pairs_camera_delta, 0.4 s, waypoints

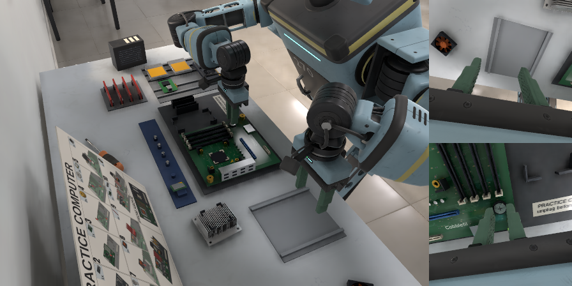R 54 -78 1104, 2 75 66, -40 -60 69, 20. L 193 102 722, 1 75 66, -40 -60 69, 60. Base. Camera 732, -2 -75 -66

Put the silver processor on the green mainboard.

R: position x=+0 y=-13 z=-10 rotation rx=+0.4 ry=-0.3 rz=+0.3 grip=+1 | L: position x=+0 y=+0 z=+0 rotation rx=+0.0 ry=+0.3 rz=+0.0 | base forward=+0 left=+0 turn_left=+0.0
